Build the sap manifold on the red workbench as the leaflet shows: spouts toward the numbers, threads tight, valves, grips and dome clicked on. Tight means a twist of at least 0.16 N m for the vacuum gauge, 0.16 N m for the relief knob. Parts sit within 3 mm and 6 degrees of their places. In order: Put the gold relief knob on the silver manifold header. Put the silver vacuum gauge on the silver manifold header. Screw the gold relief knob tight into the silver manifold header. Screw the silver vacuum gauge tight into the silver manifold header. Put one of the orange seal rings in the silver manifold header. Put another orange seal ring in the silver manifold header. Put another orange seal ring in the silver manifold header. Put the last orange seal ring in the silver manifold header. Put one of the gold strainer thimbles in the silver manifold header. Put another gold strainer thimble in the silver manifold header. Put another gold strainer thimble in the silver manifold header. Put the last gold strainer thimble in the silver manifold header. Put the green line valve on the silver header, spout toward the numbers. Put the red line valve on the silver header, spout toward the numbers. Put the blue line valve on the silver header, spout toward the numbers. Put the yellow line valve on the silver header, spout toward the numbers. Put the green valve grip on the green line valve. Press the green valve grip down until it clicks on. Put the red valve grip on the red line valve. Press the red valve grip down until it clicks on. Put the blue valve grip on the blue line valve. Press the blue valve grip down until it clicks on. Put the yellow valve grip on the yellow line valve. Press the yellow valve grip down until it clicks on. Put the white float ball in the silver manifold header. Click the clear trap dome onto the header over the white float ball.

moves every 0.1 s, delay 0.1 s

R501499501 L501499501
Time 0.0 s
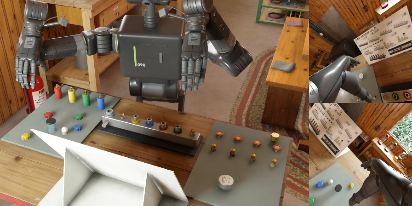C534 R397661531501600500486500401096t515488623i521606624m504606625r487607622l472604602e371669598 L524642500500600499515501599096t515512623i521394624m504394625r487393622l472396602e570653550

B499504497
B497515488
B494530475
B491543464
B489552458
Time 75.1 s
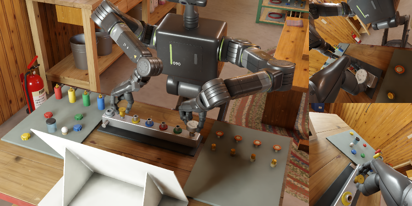C534 R467703541499600499404499528018t511531623i524562625m506565625r490543556l478542551e452629596 L532699513498600500555501417040t514480624i524426625m507424625r490457556l478458551e606659533

L499499501500503499500t504468490i497517496m499518494
Rt512522492 L499499501500505499500t505466489i497518496m499519494
L499499501500507499500
L499499501501507499500
L499499502501508498500
Rt513523492 L499498502500508498500
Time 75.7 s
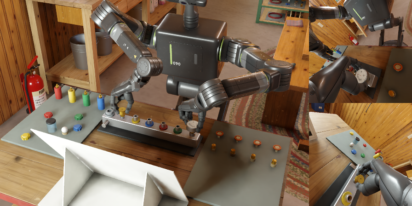C534 R467703541499600499404499527018t512531623i524562624m506565625r490543556l478542551e452629596 L532699513498600500548501412040t517479624i524425625m506425625r490457556l478458551e603659533

L500499502500508499500t500467488
L500499502500507500500
L500499502500506500500
R500499501 L500499502500500500500t496467489
hold
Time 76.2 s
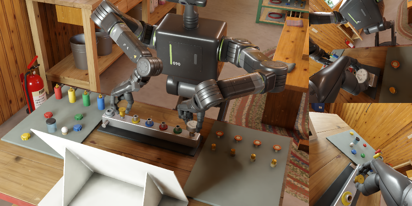C534 R467703541499600499404499527018t513530624i524562624m506565625r490543556l478542551e452628596 L531699513499600501537501407039t520479624i523425625m505426625r490457556l478458551e600659532

hold
hold
R499499502 Lt495466489
Rt512524491i497490497m500486494
R499499502500503500500t512531486i497486495m500483492
R499499501500506500500t512532485
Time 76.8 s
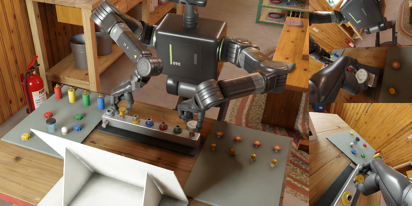C534 R468703541499600499404499527018t514531624i524562625m506565625r490543556l478542551e452628596 L531699513499600501540501408039t518480624i523425625m505426625r490457556l478458551e600659532

R499499501500508500500 Lt494466489m502518494
R499499501500508500500i496486495m499482492
R499499501500508499500
R499499501500508499500
R499499502500507499500
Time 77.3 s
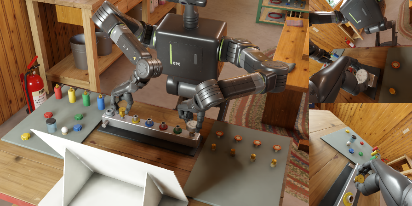C534 R468703541499600500408500539017t514531624i524562625m505565625r490543556l478542551e453630594 L531699513499600501540501408040t516480624i523426625m507426625r490457556l478458551e600659532

R500499501500499500500 L500499501500500500500
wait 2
R499499501 L499499501
hold
Rt508523491i498489496m501487494 Lt496475493i499512497m500513496
Rt502507498i499497499m500496499 Lt498493499i500504500m500504499
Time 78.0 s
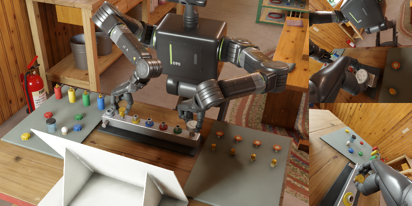C534 R468703541499600500407499538018t515531624i524563625m505565625r490543556l478542551e453630594 L531699513499600501541501409041t516481624i524425625m506425625r490457556l478458551e600660532

Rt500499500i500501500m500501500 Lt500501500i500499500m500499500
Rt500499500i500502500 Lt500501500i499499500m500499500
Rt501499500i500502500m500502500 Lt499501500i499498500m500498500
Rt501499500i500502500m500502500 Lt499502500i500498500m500498500
Rt501493500i499506500m500507500r500499502l500499501 Lt499507500i500494500m500494500r500501502l500501501
Rt501488500i499510500m501511500r500499504l501498503 Lt499509500i500492500m500492500l500501503
Rt500491500m501508500l501498506 Lt500506500i500495500m500495500r500502506l501502506
